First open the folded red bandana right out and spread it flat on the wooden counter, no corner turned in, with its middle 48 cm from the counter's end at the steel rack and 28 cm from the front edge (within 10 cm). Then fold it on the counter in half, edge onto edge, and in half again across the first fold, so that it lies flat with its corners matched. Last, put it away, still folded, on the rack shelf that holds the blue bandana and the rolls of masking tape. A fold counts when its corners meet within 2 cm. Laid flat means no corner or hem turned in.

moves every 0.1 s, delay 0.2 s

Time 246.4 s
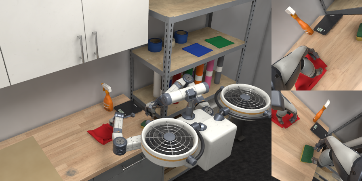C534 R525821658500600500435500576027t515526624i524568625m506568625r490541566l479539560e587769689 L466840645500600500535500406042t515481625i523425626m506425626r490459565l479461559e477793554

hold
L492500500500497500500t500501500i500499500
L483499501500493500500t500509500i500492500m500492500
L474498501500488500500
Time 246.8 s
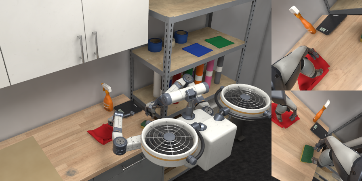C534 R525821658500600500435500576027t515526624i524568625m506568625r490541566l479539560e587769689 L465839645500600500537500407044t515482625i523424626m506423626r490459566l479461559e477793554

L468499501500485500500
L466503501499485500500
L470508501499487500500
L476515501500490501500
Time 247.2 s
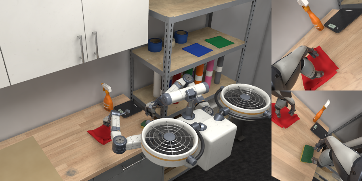C534 R525821658500600500435500576027t515526624i524568625m506568625r490541566l479539560e587769689 L453839645501600500554500416060t515491625i523416626m506416626r490459566l479461559e475792558

L483521500500494501500
L489519500500497501500
L494513501501498500500
L497507500
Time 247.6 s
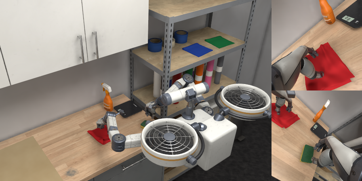C534 R525821658500600500435500576027t515526624i524568625m506568625r490541566l479539560e587769689 L443846645500600499564499423061t515491625i523416626m506416626r490459566l479461559e474793560

hold
hold
hold
hold
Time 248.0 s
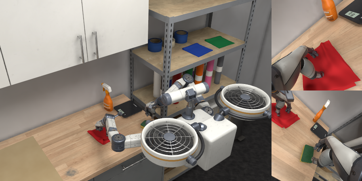C534 R525821658500600500435500576027t515526624i524568625m506568625r490541566l479539560e587769689 L442848645500600500565500424061t515491625i523416626m506416626r490459566l479461559e474794561

L500501500
L500502500
L500502500
L500502500
L500503500
L500503500
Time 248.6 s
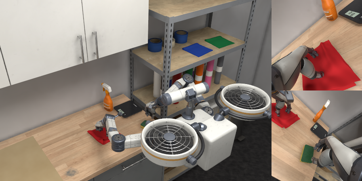C534 R525821658500600500435500576027t515526624i524568625m506568625r490541566l479539560e587769689 L442849645500600500565500424061t515491625i523416626m506416626r490459566l479461559e474794561

L500502500
L501503500
L505503499499503500500
L509503498499507500500t500498500m500502500
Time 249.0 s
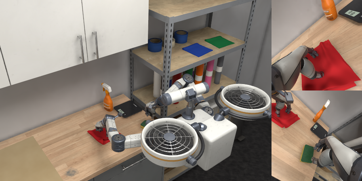C534 R525821658500600500435500576027t515526624i524568625m506568625r490541566l479539560e587769689 L442850645500600501565500424061t515491625i523416626m506416625r490459566l479461559e474794561

L515503498500512500500t500494500i500503500m500504500r500500498l500500498
L521503497500516500500r500500497
L523503496499518499500m500504500l500500497
L524503495499519499500t501498500i500503500m500504500r500500497
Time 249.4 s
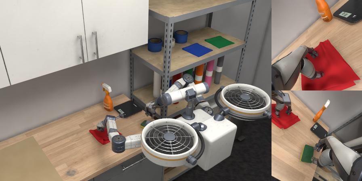C534 R525821658500600500435500576027t515526624i524568625m506568625r490541566l479539560e587769689 L447850645499600501555501416056t514488625i523417626m506418625r490459565l479461558e475795557

L524503495500519499500l500499498
L523503496500518500500i500503500
L523503496499518500500m500502500r499500500l500499500
L524503496499519499500m500502500r500500501l500500501
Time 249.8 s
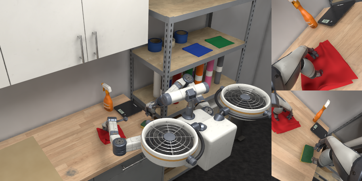C534 R525821658500600500435500576027t515526624i524568625m506568625r490541566l479539560e587769689 L456850643500600501530501405049t514485625i523420626m506421625r490459561l479460556e477796554

L523503496500518499500i501502500r500500502l500501502
L523503496500518499500r500500502
L523503496499518500500m500501500r500500502
L524503495499519500500l501500501
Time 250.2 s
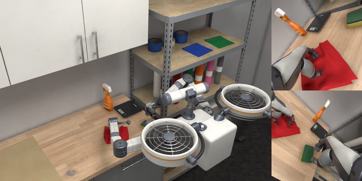C534 R525821658500600500435500576027t515526624i524568625m506568625r490541566l479539560e587769689 L466850642500600501504501400048t514485625i523422626m506423625r490459563l478461557e477797552

L524503495499519499500m500501500
L523503495500519499500i500501500r500500501
L524503496500519500500l500500501
L523503496499518500500m500501500
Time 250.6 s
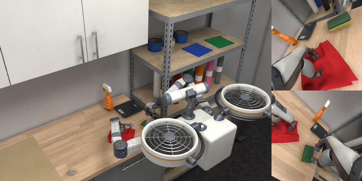C534 R525821658500600500435500576027t515526624i524568625m506568625r490541566l479539560e587769689 L476850641500600500477500403048t514485625i524423626m506423625r490459564l479461558e477797552

L524503496499519499500
L523503495499518499500
L519503496499515500500
L514503497500511500500
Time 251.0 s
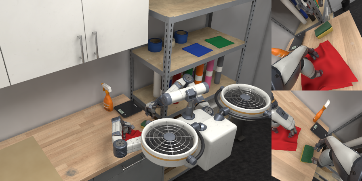C534 R525821658500600500435500576027t515526624i524568625m506568625r490541566l479539560e587769689 L485850639500600500452500412047t514486625i524424626m506424625r490459565l479461559e477797553

L509503498500507499500t501498500
hold
L501503499499501500500
hold
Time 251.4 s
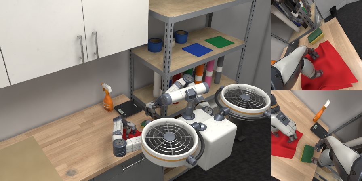C534 R525821658500600500435500576027t515526624i524568625m506568625r490541566l479539560e587769689 L490850639500600501441501419047t513486625i523424625m506424625r490459565l479461559e476797554

L501502499
L501497499
L500491499
L498481499i500501500m500501500
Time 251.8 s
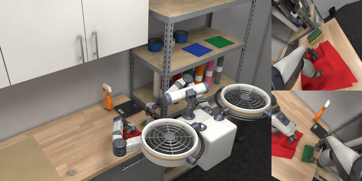C534 R525821658500600500435500576027t515526624i524568625m506568625r490541566l479539560e587769689 L490849638500600500441500420046t514485625i524424626m506424625r490459565l479461559e476797554

L496473498t501507500i500492500m500491500r500500501l500500501
L491474496500497500500
L485479494501493499500
L478485491501489499500
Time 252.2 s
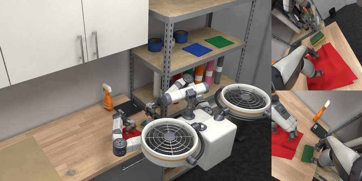C534 R525821658500600500435500576027t515526624i524568625m506568625r490541566l479539560e587769689 L488840637500600500442500419056t515489625i524418626m506418625r490460566l478461559e477796553

L473488489502485500500
L470490488502484500500
L468490487502484499500
L466490487502483499500
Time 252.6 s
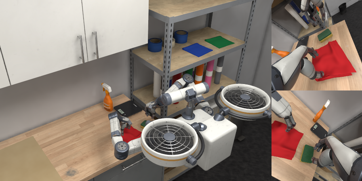C534 R525821658500600500435500576027t515526624i524568625m506568625r490541566l479539560e587769689 L477834633500600503460503409060t515491625i524416626m506416625r490459566l478461560e480797547

L466489487502483499500
L467490487502483500500
L466489487502483500500
L472491489502486500500
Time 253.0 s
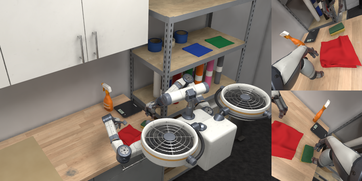C534 R525821658500600500435500576027t515526624i524568625m506568625r490541566l479539560e587769689 L463829627501600507484507401061t515491625i524416626m506416625r490459566l478461560e483799542

L480494492501490500500
L488497495500494500500
L495499498
hold
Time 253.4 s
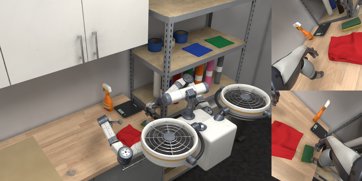C534 R525821658500600500435500576027t515526624i524568625m506568625r490541566l479539560e587769689 L453826623500600509500509400061t515491625i524416626m506416625r490459566l478461560e484799541

L500500500500500500500
R499500500t500502500i500498500m500498500 Lt500495500i500503500m500503500
R492502498500499500500t500504500i500499500 L497499498500502500500t500487500i500511500m500512500
R482505496500497500500t500502500i500498500 L492498495500504500500i500511500
R469508494500496500500t500503500m500498500 L485497490499508500500t500494500m500508500
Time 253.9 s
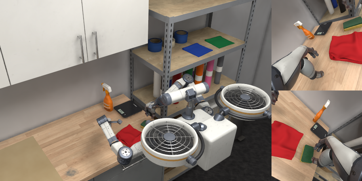C534 R524821657500600500435500576024t515527624i524567625m506566625r490541566l479539560e586769688 L453826623500600508500508400053t515486625i524419626m506419625r490459566l478461560e484799541

R459511492500495500500t500499500m500500501 L481496487498511500500t500495499i500503499m500502499l500500499
R453512492500494500500m500501500 L480495486498512501500t500499500i500503500m500502500l501500500
R452513492500493501500m500501500 L480496487499512501500t500496499i500504499m500503499
R453515492500493501500 L481496487498512501500t500499500i500501500m500501500
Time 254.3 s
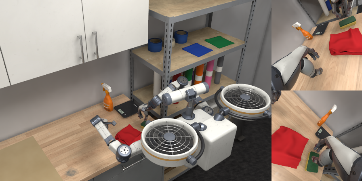C534 R507826654501600500429500571022t515528624i524566625m506566626r490541566l479539560e575773683 L445824617501600506485506401036t515478624i524428625m506427625r490459566l478461559e481797545

R455517494500495501500 L482495488497511501500t500495499i500502500m500502500
R455520496500495501500e472526480 L484495490497511501500t500500501i500500501m500501501
R456522497500495501500 L485496491497511501500t500496499i500502500m500502500e492489521
R464520497500496501500e480523480 L488496493497509501500t500502500i500501500m500500501e495489517
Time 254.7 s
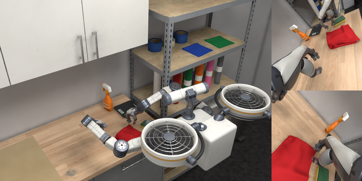C534 R487833652501600500424500564023t515528624i524566625m506566625r490541566l479539560e562782674 L437822612501600503468503405030t515475624i524430625m506430625r490459566l479461559e477794553

R473514498e486522484 L492497494498506501500t500501500i500500499
R485508499500499501500 L496499497i500499500
R494503500 L499500499499501500500
Lm500500499
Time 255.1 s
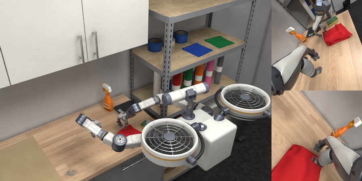C534 R475840651501600500421501561023t515528624i524566625m506566625r490541566l479539560e556790667 L434821609500600500459501409031t515476624i524431625m506430626r490459566l479461559e475791558

hold
hold
R500504501
R500509500
R500514500
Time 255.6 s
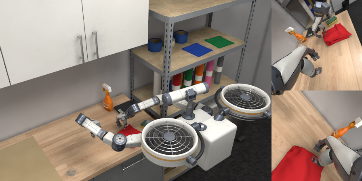C534 R475840651500600500421500561023t515528624i524566625m506566625r490541566l479539560e556791667 L434821609500600500459500409032t515476624i524430625m506430625r490459566l479461559e475791558

R500518500
R500517500e501514502
R500514500e501516502
R500508500
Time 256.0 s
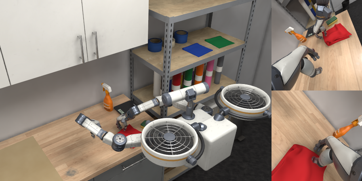C534 R475846651500600500421500561023t515528624i524566625m506566625r490541566l479539560e555795667 L434821609500600500459500409032t515476624i524430625m506430625r490459566l479461559e475791558

hold
hold
Rt500498500i500502500m500502500
hold
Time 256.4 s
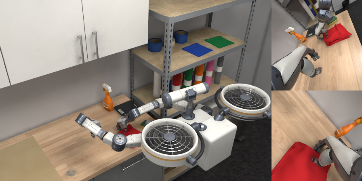C534 R475849651500600500421500561025t515527624i524567625m506567625r490541566l479539560e555798668 L434821609500600500459500409032t515476624i524430625m506430625r490459566l479461559e475791558

R500501500
R500502500t501498500
R500502500
R500502500
R500502500
R500502500
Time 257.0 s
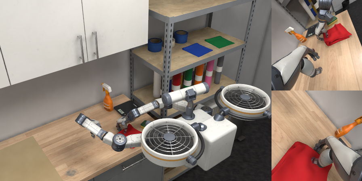C534 R475850651500600500421500561028t515525624i524568625m506568625r490541566l479539560e555798667 L434821609500600500459500409032t515476624i524430625m506430625r490459566l479461559e475791558

Rt500500501
hold
hold
hold
Rt500503500i500498500m500497500
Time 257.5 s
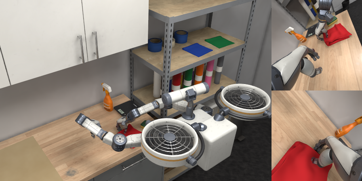C534 R475850651500600500421500561027t515526625i524568625m506568625r490541566l479539560e555798667 L434821609500600500459500409032t515476624i524430625m506430625r490459566l479461559e475791558

Rt500506500i500496500m500495500
Rt500506500i500496500m500495500
Rt500506499i500496500m500495500
Rt500507499i500496500m500495500
Ri500496500m500495499
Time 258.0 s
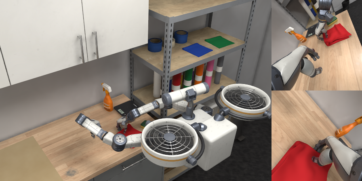C534 R475850651500600500421500561019t515530625i524564625m506563626r490541566l479539560e555798667 L434821609500600500459500409032t515476624i524430625m506430625r490459566l479461559e475791558

R500502501i500495500m500494500
Rt500504500i500495500m500494500
Rt500505500i500495500
R500503500t500505500i500494500m500493499
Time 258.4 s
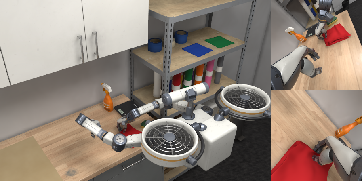C534 R475850651500600500421500561010t515534625i524559626m506558626r490541566l479539560e555798668 L434821609500600500459500409032t515476624i524430625m506430625r490459566l479461559e475791558

R500503500t500507500i500494500m500493499
Rt500502499i500493499m500492499
R500503500i499492499m499492499
Ri499492498m499493498
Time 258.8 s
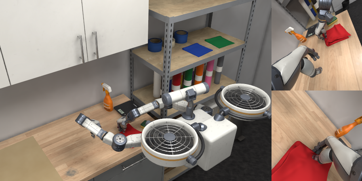C534 R475850651500600500421500561004t515535626i525555626m507554627r490541566l479539560e555798668 L434821609500600500459500409032t515476624i524430625m506430625r490459566l479461559e475791558

Rt501515496i498494497m499494496
R501502499t503527492i497491496m499491494r500500497l500500498
Rt504537485i495487493m498486491l501500497
Rt505534485r500500497
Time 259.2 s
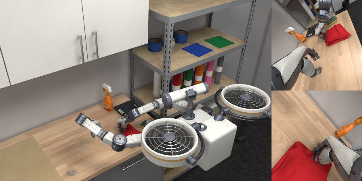C534 R475850651500600500421500561001t514536625i524552626m507551626r490541565l479539559e555798668 L434821609500600500459500409032t515476624i524430625m506430625r490459566l479461559e475791558

R500503500i496485493m498484490r500500497l501501497
Rr500500497
Ri499485493l500500498
Rr500500497l500500498
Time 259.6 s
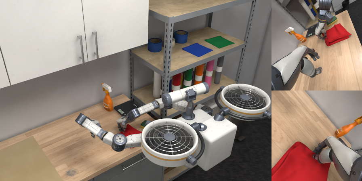C534 R475850651500600500421500561000t514537625i521552625m506552626r490540561l479540555e555798668 L434821609500600500459500409032t515476624i524430625m506430625r490459566l479461559e475791558

Rl500500498
Rr500501497l500501498
R501499499l500501498
R502493498t505533485
R504485497r499501499
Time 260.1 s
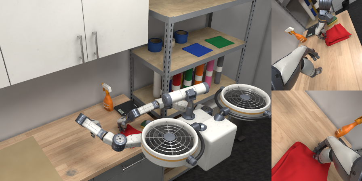C534 R475850651500600500421500561000t514537625i522552625m505552626r490541558l479540553e555798668 L434821609500600500459500409032t515476624i524430625m506430625r490459566l479461559e475791558

R505478496l500501499
R504478496
R503484497r500501499
R502491498
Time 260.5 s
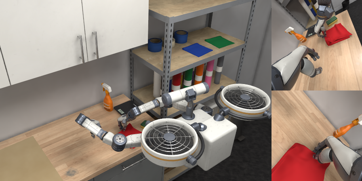C534 R477842650500600501421500561000t514538625i522552625m505552626r490542557l478541551e556794668 L434821609500600500459500409032t515476624i524430625m506430625r490459566l479461559e475791558

Rr500501499
hold
R500500500
hold
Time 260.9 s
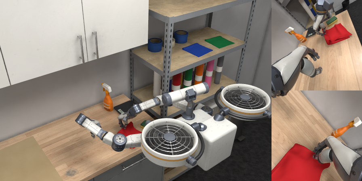C534 R477839649500600500421500561000t514538625i522552625m505552626r490543556l478542551e556793668 L434821609500600500459500409032t515476624i524430625m506430625r490459566l479461559e475791558

hold
R504494497501500501500
R508487494502500502500
R512478491502500503500e504486504
R515472488503500504500e506476503
R516470486503501504500e508470501
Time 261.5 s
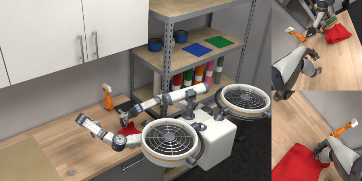C534 R480834647497600503421496561000t514538625i522552625m505552626r490543556l478542551e557790670 L434821609500600500459500409032t515476624i524430625m506430625r490459566l479461559e475791558

R516470487503501504500e508468498
R516469487505501505500e509466495
R516469487506501507500e510465492
R515470487506501507500e513463489
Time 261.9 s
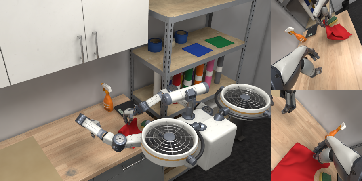C534 R487820641490599509422487562000t514538625i522552625m505552626r490543556l478542551e561776669 L434821609500600500459500409032t515476624i524430625m506430625r490459566l479461559e475791558

R514469488505501506500e515462485
R514468488506501506500e517461482
R514469488506500506500e519464481
R511476490504500505500e516472483
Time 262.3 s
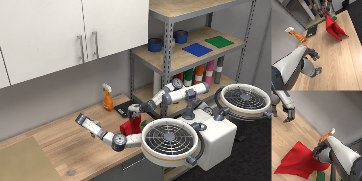C534 R493806636479596518426473561000t514538625i522552625m505552627r490543556l478542551e567759663 L434821609500600500459500409032t515476624i524430625m506430625r490459566l479461559e475791558

R508483493503501504500e511482488
R504491497e505492495
R501497499
hold
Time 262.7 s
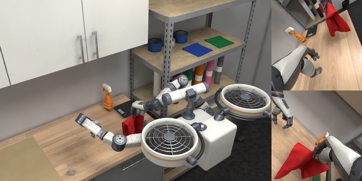C534 R497798633474594522428465560000t514538625i522552625m505552627r490543556l478542551e572751658 L434821609500600500459500409032t515476624i524430625m506430625r490459566l479461559e475791558

hold
hold
hold
hold
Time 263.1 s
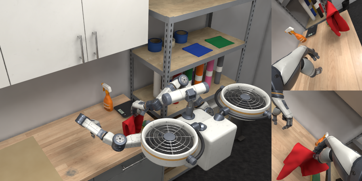C534 R496798633474594522428466560000t514538625i522552625m505553627r490543556l478542551e572751658 L434821609500600500459500409032t515476624i524430625m506430625r490459566l479461559e475791558

hold
hold
hold
hold
